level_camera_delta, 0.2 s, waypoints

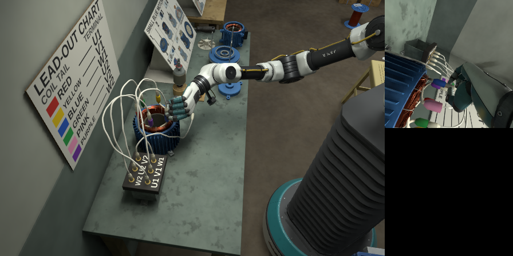R -97 713 661, -96 21 -19, 17 -10 -98, 0, tips 12 37 105, 19 56 108, 7 45 63, -11 43 55, -23 42 51. Base. Camera 911, 0 77 64, 100 0 0

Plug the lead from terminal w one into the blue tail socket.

R500509501500500499500t507520486i505479484m500500500r500500500l500500500 B500500500
